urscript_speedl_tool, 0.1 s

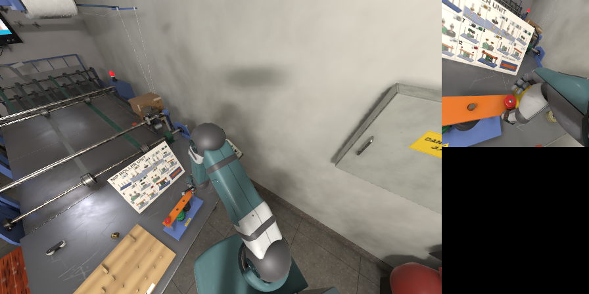R -184 816 480, -14 99 -6, -40 0 91, 52, tips 15 13 124, 24 80 125, 6 80 125. Base. Camera 992, 0 69 72, 100 0 0

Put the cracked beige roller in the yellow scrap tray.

speedl(in_tool([-0.101, 0.109, -0.074, 0.02, -0.08, 0.09]), a=5)
rq_move(65)
set_thumb([0.000, 0.000, 0.000])
set_index([0.000, 0.000, 0.000])
set_middle([0.000, 0.000, 0.000])
set_base([0.000, 0.000, 0.00])
